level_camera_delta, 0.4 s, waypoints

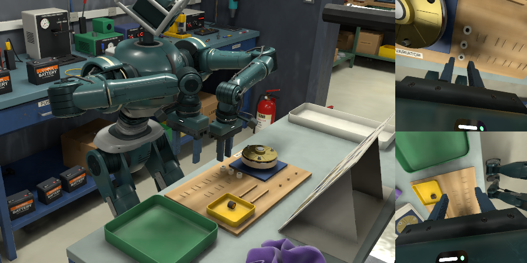R -10 541 1006, 0 100 0, -76 0 65, 60. L 108 627 1168, 0 100 0, -65 0 -76, 30. Base. Camera 1575, 2 42 91, 100 -4 0

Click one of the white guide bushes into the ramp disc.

R500500500 L500538499500500500500 B500500500
